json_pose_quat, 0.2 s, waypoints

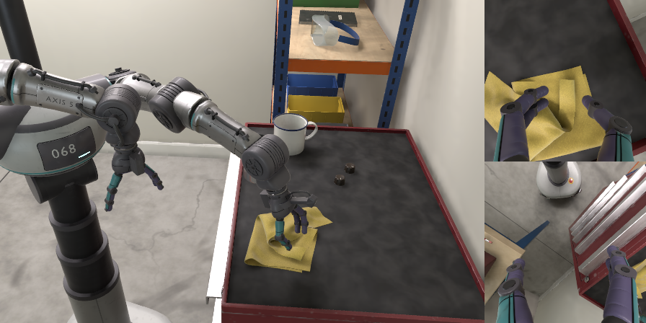R 324 32 1090, 0 0 -100, 0 100 0, 83, tips 0 -50 96, 8 49 97, -8 49 97. L 532 236 1011, 34 15 -93, 27 -96 -6, 35, tips 0 24 96, 8 -23 97, -8 -23 97. Camera 891 -208 1573, -62 54 -57, 65 76 1
{"right": {"position": [0.324, 0.032, 1.090], "rotation": [0.001, 0.000, 1.000, 0.000], "gripper": 0.083, "thumb": [0.000, -0.050, 0.096], "index": [0.008, 0.049, 0.097], "middle": [-0.008, 0.049, 0.097]}, "left": {"position": [0.532, 0.236, 1.011], "rotation": [0.056, -0.973, -0.127, -0.183], "gripper": 0.035, "thumb": [0.000, 0.024, 0.096], "index": [0.008, -0.023, 0.097], "middle": [-0.008, -0.023, 0.097]}}

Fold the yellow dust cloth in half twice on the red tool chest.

{"left": {"position": [0.532, 0.237, 1.011], "rotation": [0.057, -0.973, -0.126, -0.183], "gripper": 0.036}}
